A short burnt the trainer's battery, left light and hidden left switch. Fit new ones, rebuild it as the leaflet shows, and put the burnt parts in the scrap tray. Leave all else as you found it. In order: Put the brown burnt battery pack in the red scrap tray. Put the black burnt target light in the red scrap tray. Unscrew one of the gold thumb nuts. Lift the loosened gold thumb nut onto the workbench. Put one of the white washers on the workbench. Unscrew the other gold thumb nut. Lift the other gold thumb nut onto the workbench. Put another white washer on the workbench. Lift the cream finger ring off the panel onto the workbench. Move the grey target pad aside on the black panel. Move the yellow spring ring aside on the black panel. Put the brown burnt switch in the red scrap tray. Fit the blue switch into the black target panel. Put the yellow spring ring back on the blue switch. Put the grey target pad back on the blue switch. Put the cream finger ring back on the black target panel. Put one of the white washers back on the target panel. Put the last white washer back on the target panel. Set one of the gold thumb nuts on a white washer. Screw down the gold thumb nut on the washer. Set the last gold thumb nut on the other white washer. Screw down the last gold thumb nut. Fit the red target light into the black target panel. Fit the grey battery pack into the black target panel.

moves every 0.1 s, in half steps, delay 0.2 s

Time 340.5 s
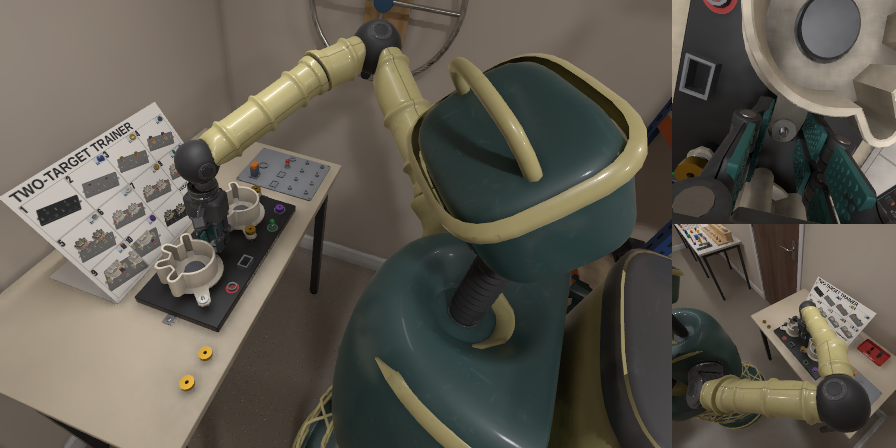C545 R441668399500600500403500523030e531571468

R500458498e512490500
R501446496500498500500e514486499
R502442486500496500506e512478492
R507450459500488500500e499476484
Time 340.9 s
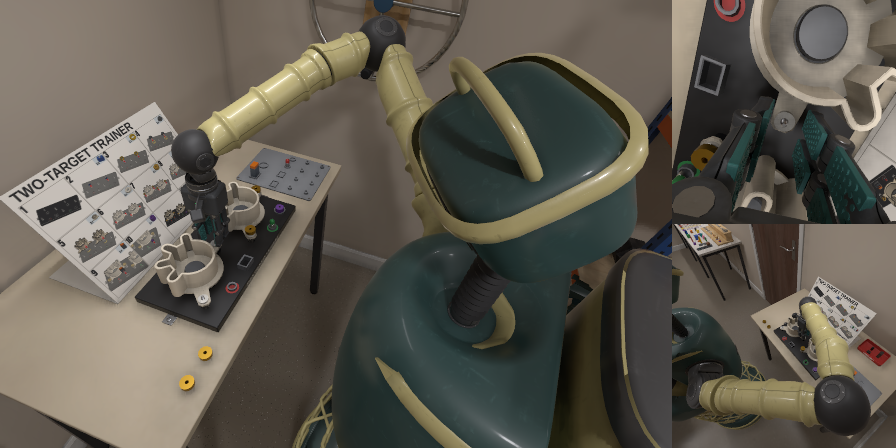C545 R441661399500600500403500523030e533569468

R512464433500478500500e482478476
R514484421500472498500e468484474
R512500419500468500500e458492474
R511506419500466500500e454494473
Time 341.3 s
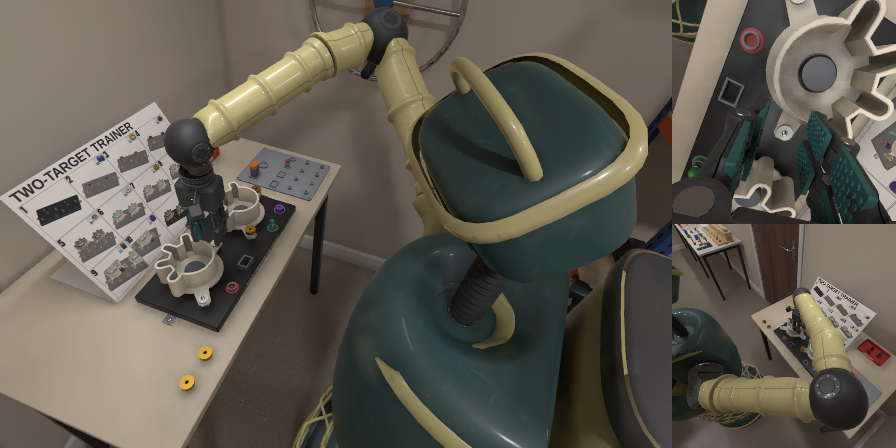C545 R443651388500600500401500511036e533564465

R511506419500466500500e452494471
R511504417498468500500e453496469
R511504419498468500500e453498467
R511506419498466500500e451500465
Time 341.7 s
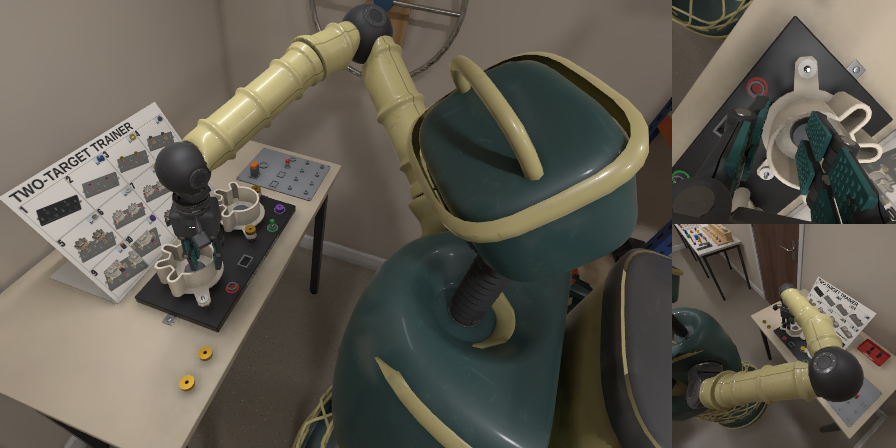C545 R446652370500600501401500485036e523562458

R511508419498466500500e449500465
R510514423500468500500e446504462
R509522424500468500500
R509534428498468500500
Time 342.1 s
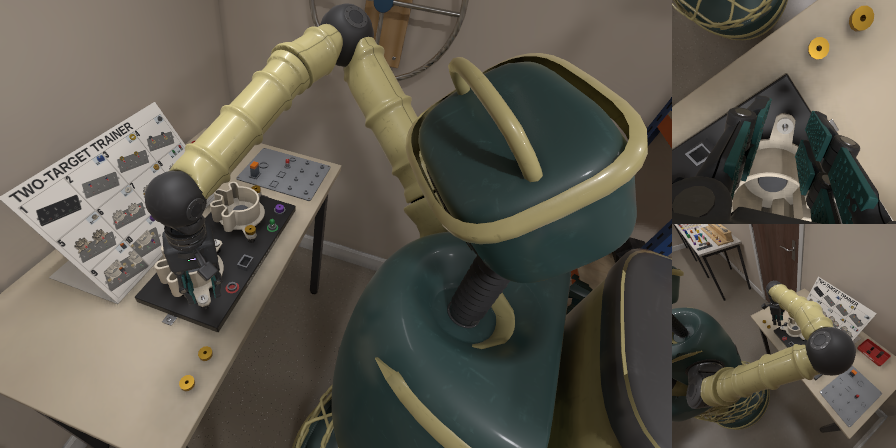C545 R448654352500600500408500460036e512561450

R508544432498468500500
R507548448498474500500e448526470
R504548466498484500500e459528480
R502546480498490500500e468524486
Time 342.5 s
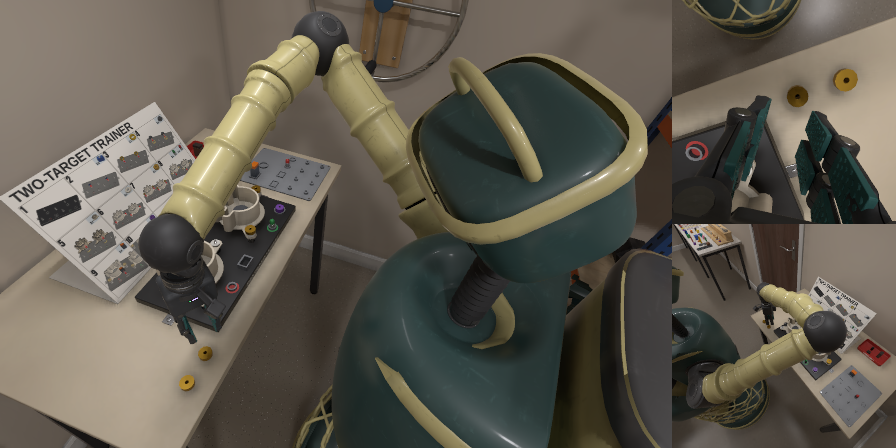C545 R450662337500600501420501439036e499563440

R500544490500494502500e475522491
R499534494
R501520496500498500500
R500508498
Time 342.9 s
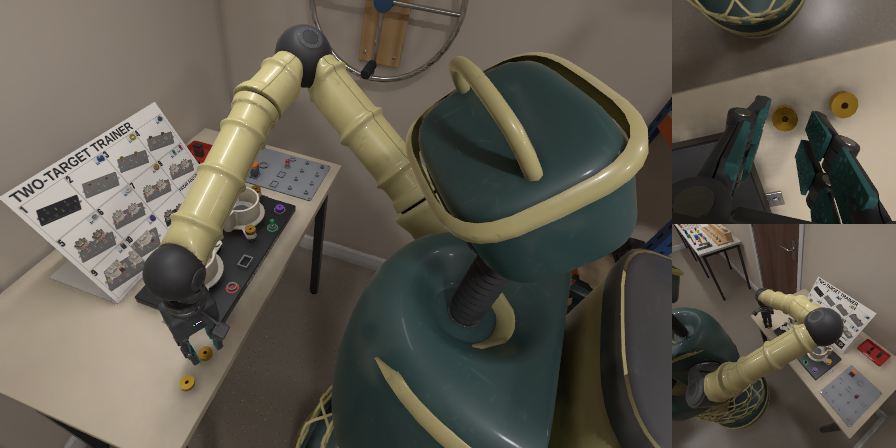C545 R450672333500600500425500434036e491569437

R500502500
hold
hold
R500504500
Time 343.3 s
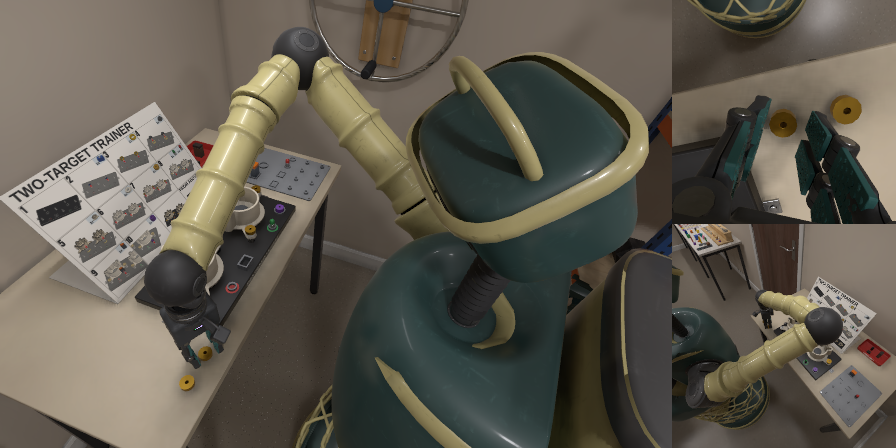C545 R450674332500600500425500433036e490570436

R500508500
R500510500
R500514500
R500516500
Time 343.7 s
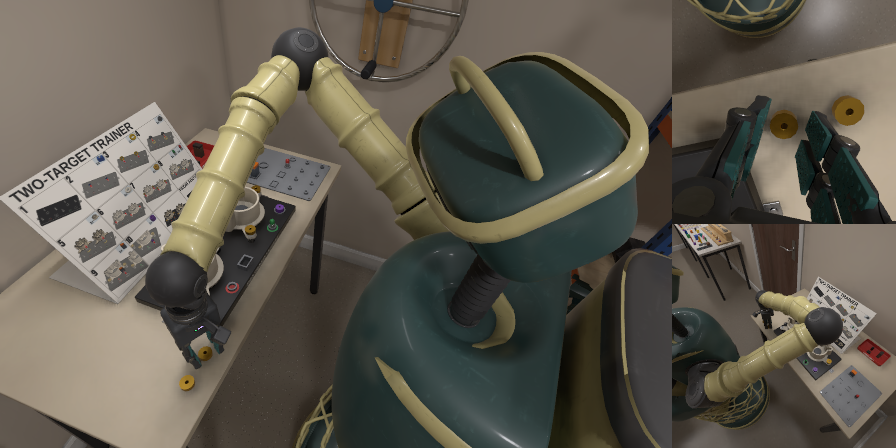C545 R450675333500600500425500433036e489570436

R500514500
R500510500
R500506500
hold
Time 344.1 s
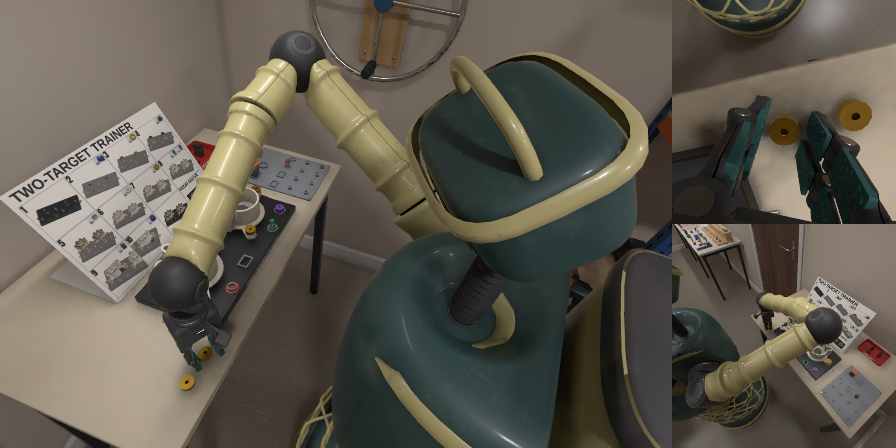C545 R450678333500600500425500433036e488571435

hold
hold
R500500500500500500464
hold
hold
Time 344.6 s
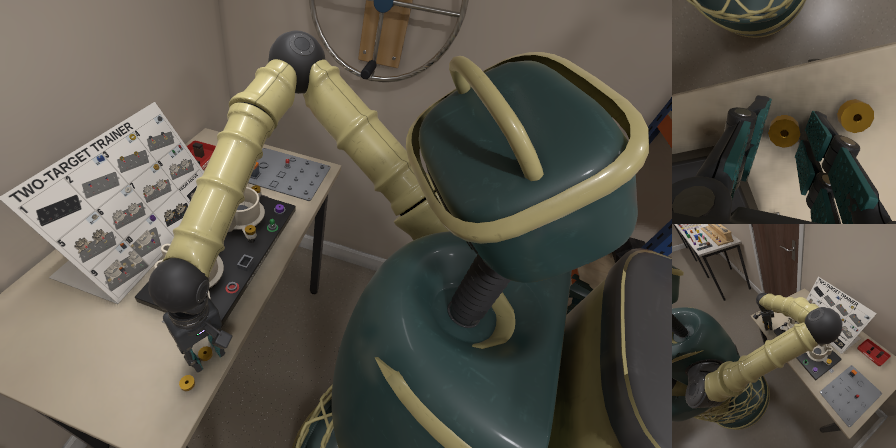C545 R450679333500600500425500433036e488571435

hold
hold
hold
R500492500500494500500
R500482502500488500500e506504509
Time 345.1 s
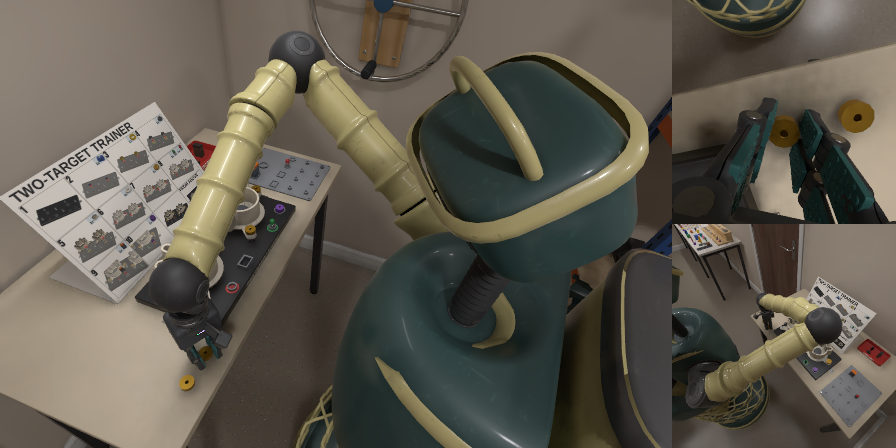C545 R450679333500600500425500433024e488571435

R499472504500478500500e511504516
R499464508500468500500e515502519
R495462515500458500500e516506525
R494466521500450500500e517512529
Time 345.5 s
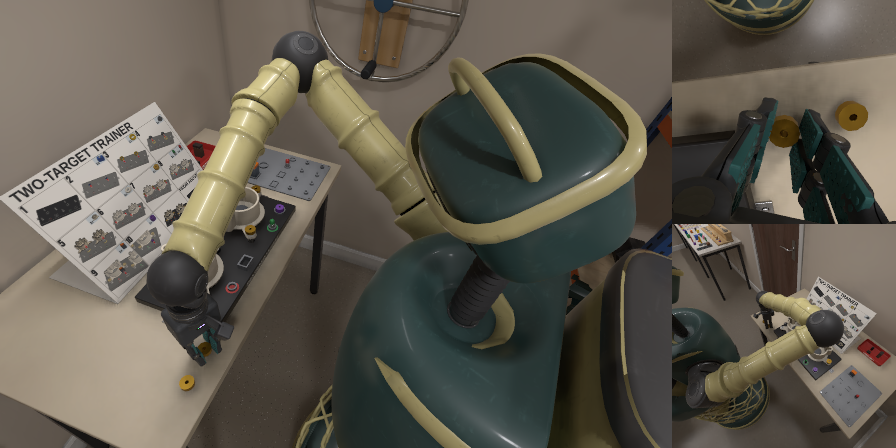C545 R450674333500600500435500424024e489572437

R494468523500446500500e519516532
R493466525500446500500e519516530
R493466525500446500500e517514527
R493468525500446500500e517516527
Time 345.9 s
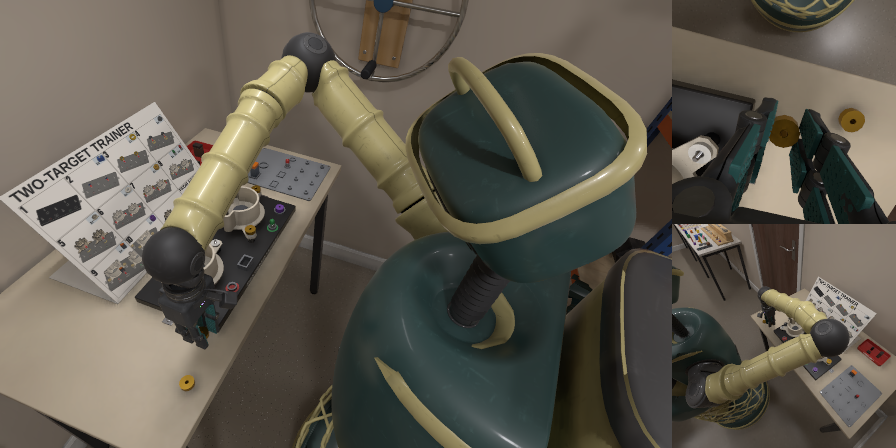C545 R449666338500600500469500405024e494574444

R493476529502448498500e515520527
R492482533500448498500e515524529
R490488535500446500500e517524531
R491492537500446500500e517526529
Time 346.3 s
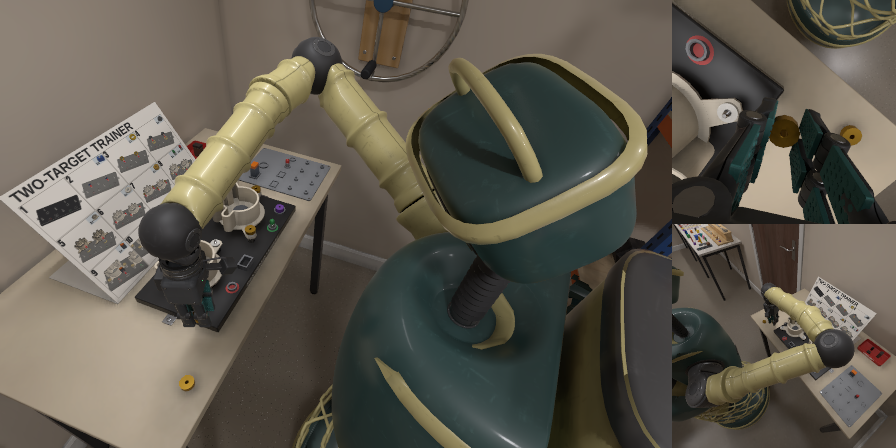C545 R447660344500600500509500400024e498578450

R491494537500446500500e517528529
R489494537500448500500e517526527
R492498533502458500500e514522523
R495504526502470500500
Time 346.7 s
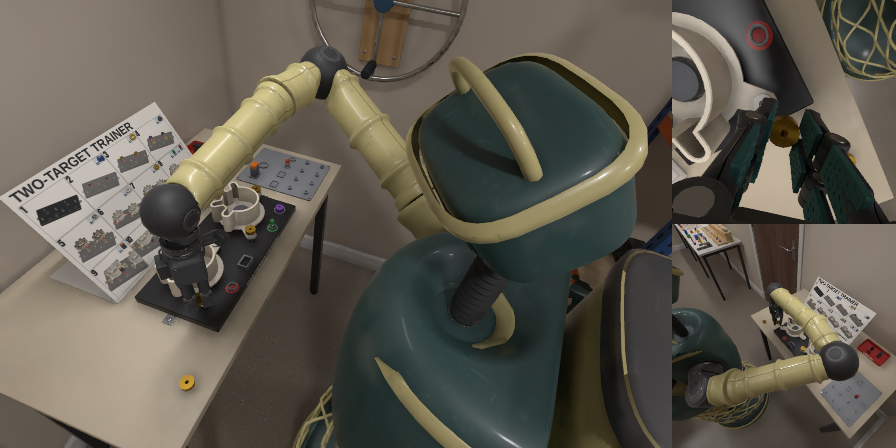C545 R445658353500600499549499413024e502584457

R497508516500482500500
R496512509500490500500
R497514504
R500514500
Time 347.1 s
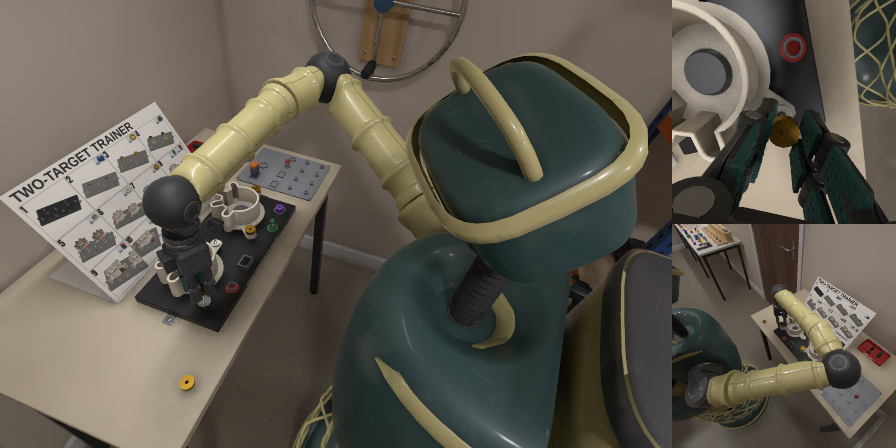C545 R444659358500600500566500425024e504588461

R502510498
R502506500
R500502500
hold
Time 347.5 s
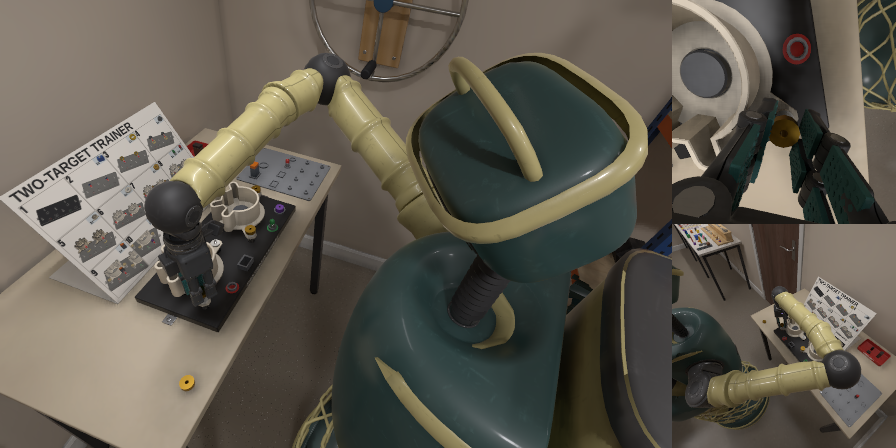C545 R444662358500600500566500425024e504590462

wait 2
R500502498
R500504498
R500504500
R500504500
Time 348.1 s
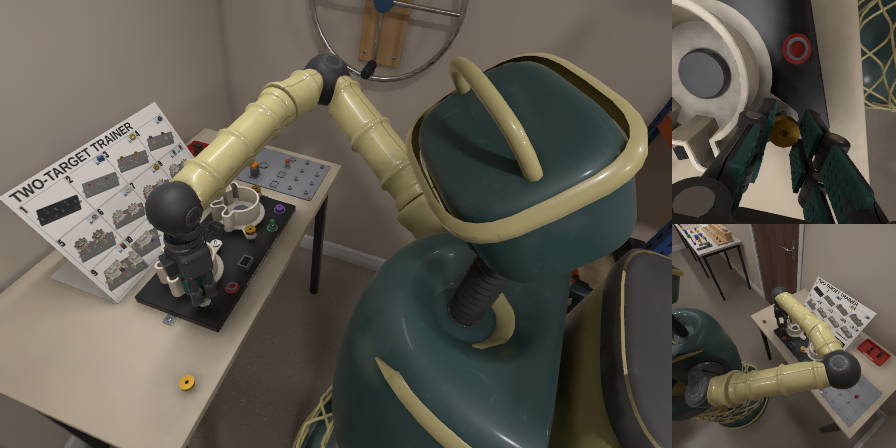C545 R444663358500600500566500425024e504590462

R500506500
R500506500
R500504500
R500504500
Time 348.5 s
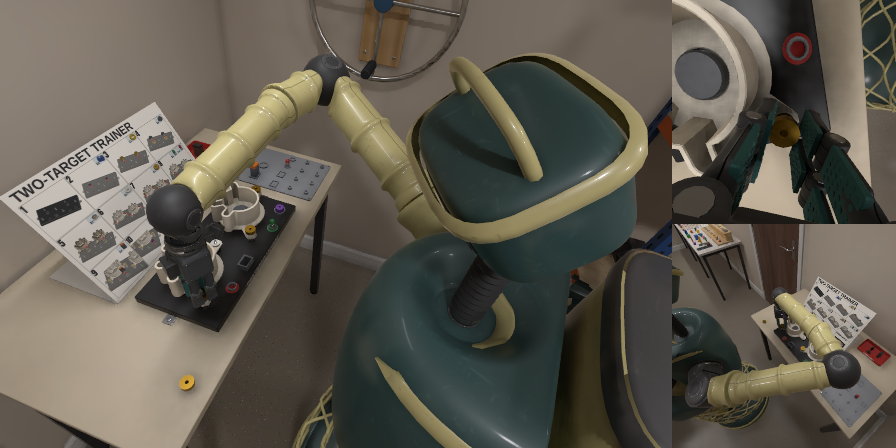C545 R444664358500600500566500425024e503590462

R500504498
R500504498
hold
hold
R500504498500526500500e500500500
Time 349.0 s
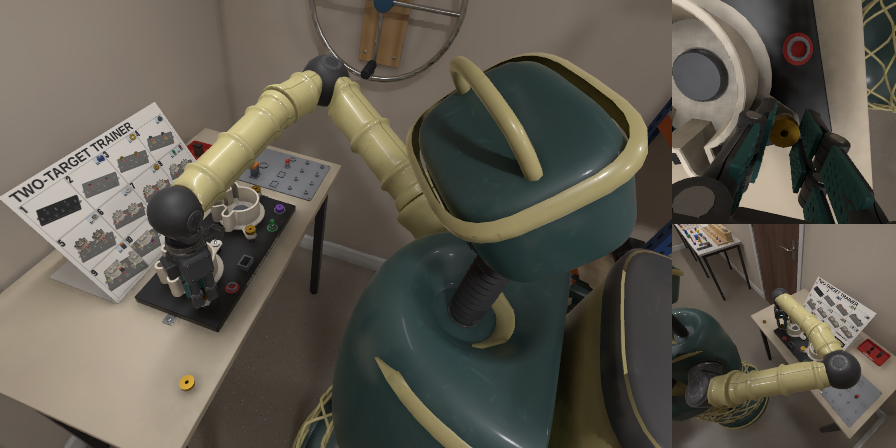C545 R444665358500600500566500425024e503591462

R500504498500554500500
R500504498500576500500e503478492
R500504498500594500500e504474491
R500504498500600500500
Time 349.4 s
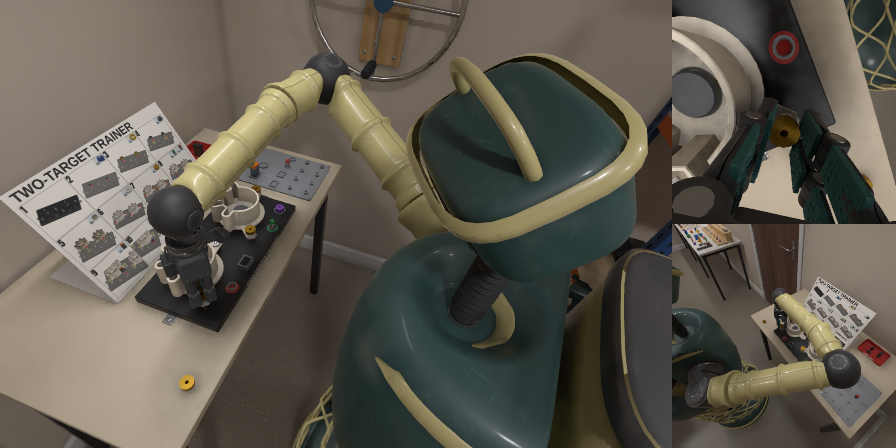C545 R444665358500600500544500410024e504589461

R500504498500602500500e506464487
R500504498500602500500e506468487
R500504498500602500500
R500504498500602500500e506460479
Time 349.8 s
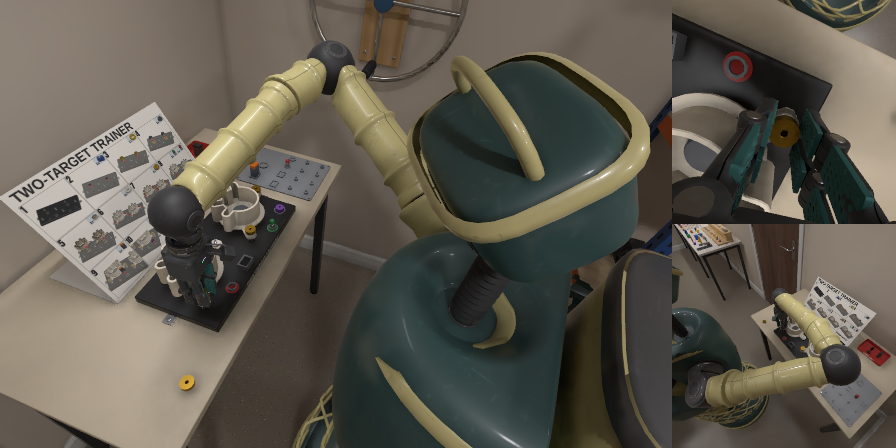C545 R444665358500600500469500405024e505582459

R500504498500600500500e505464481
R500504498500600500500e506462479
R500502498500602500500
R500502498500602500500e507456473
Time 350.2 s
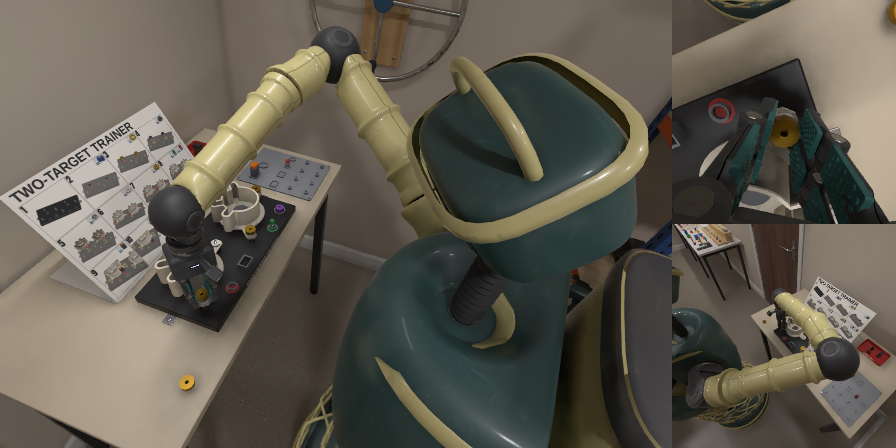C545 R444665358500600500412500453024e507573455

R500502498500602500500
R500502498500600500500e508454469
R500502498500600498500
R500502498500600500500e509452463
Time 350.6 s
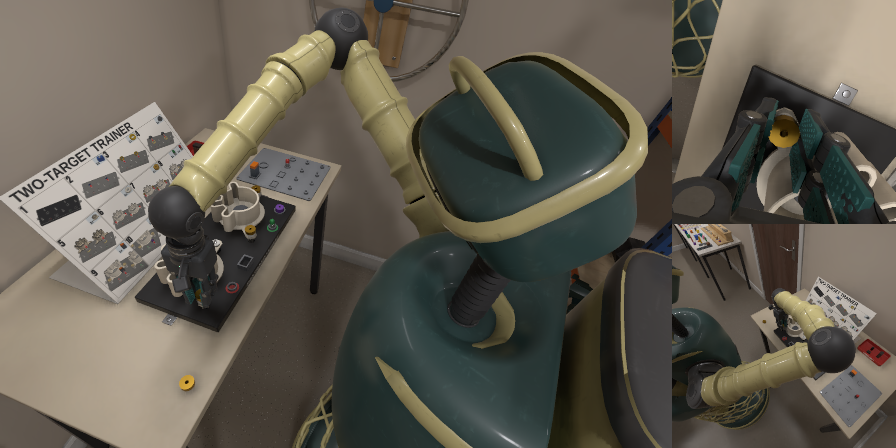C545 R444665358500600500404500529024e509563450

R500502498500602500500
R500502498500602500500e510450455
R500502498500600500500
R500502498500600500500e510448445
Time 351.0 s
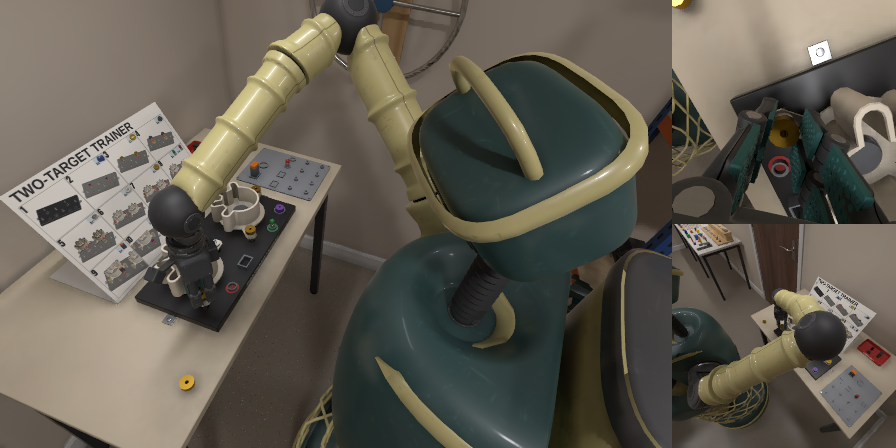C545 R444665358500600500452500588024e512552441

R500502498500600498500
R500502498500600500500e512446435
R500502498500600500500
R500502498500600500500e510448423
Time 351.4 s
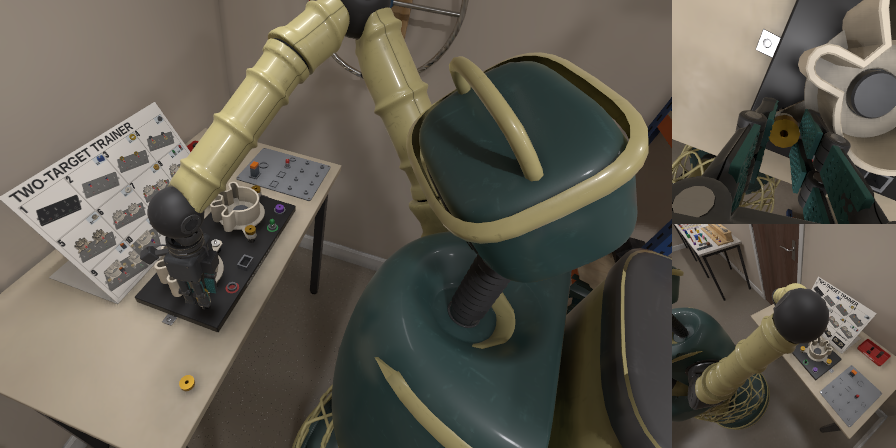C545 R444665358500600500527500596024e514540430

R500502498500600500500
R500502498500600500500e512454413
R500502498500602498500
R500502498500602498500e508462408
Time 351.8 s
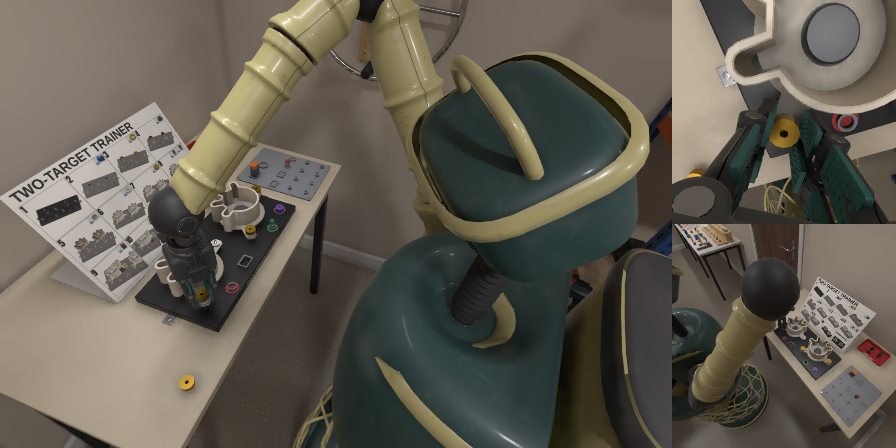C545 R444665358500600500587500550024e517529413

R500502498502600500500e507468406
R500502498502600498500
R500502498502596498500e505478403
R500502498502582500500
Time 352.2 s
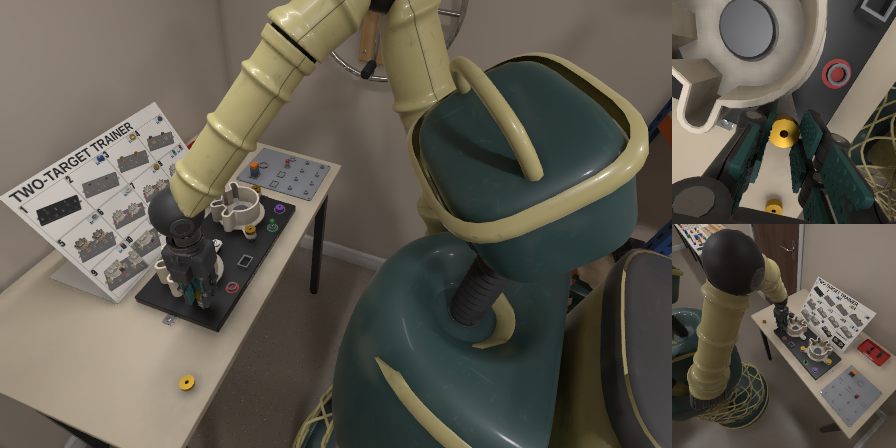C545 R444665358500600499597500474024e520520394

R500502498500564500500
R500502498500536500500
hold
hold
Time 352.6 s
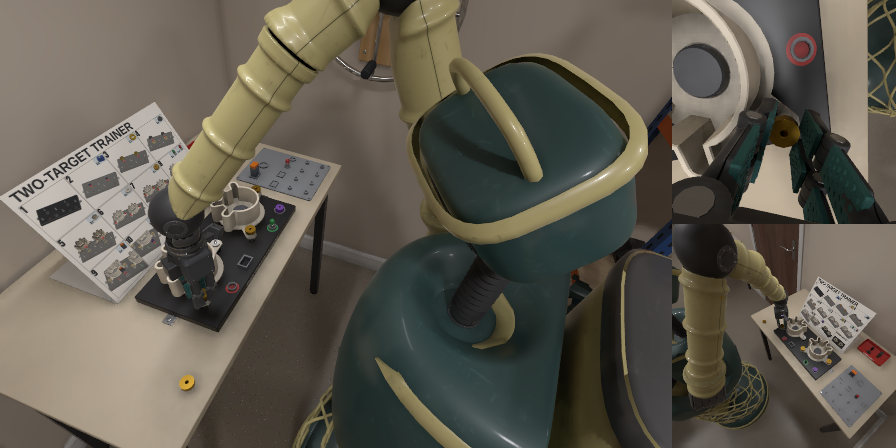C545 R444665358500600500568500426024e521517377

R500502498500498500514
R500502498500498500506
hold
hold
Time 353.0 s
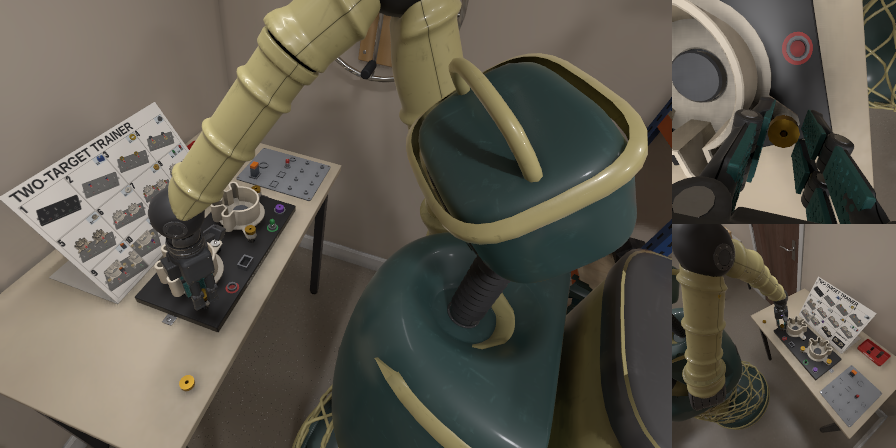C545 R444665358500600500566500425037e521516375

R500500500500496500500
R500498500500484500500
R500500500500468500500e496504532
R498500500500454500500
